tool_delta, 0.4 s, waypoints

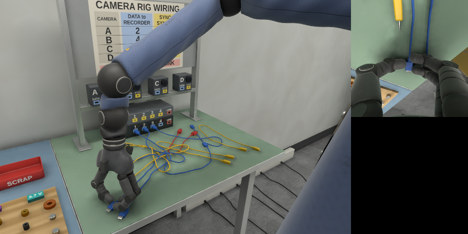R -167 491 525, -3 99 -15, 91 -4 -42, 9, tips 0 -19 159, 15 10 160, -15 16 160. Base. Camera 1296, 1 38 93, 100 -2 0

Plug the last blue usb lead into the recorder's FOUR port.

R499499491500500500491t500503498i500498500m500498499 B500500500
